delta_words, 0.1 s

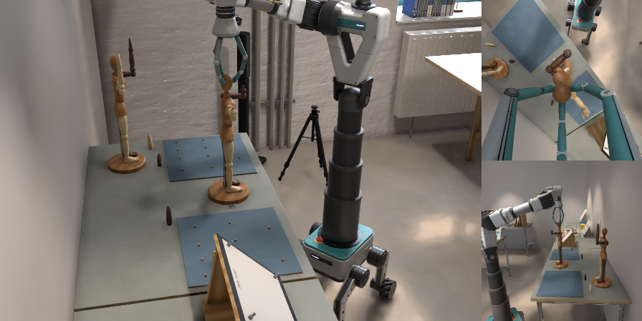R -50 621 1733, 0 100 0, 52 0 -85, 33, tips 0 -23 199, 20 11 199, -18 11 199. Base. Camera 1050, 0 47 88, 100 0 0

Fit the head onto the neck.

R down 7 tipaway 0 close 15t500515496i479488492m519489492 B500500500
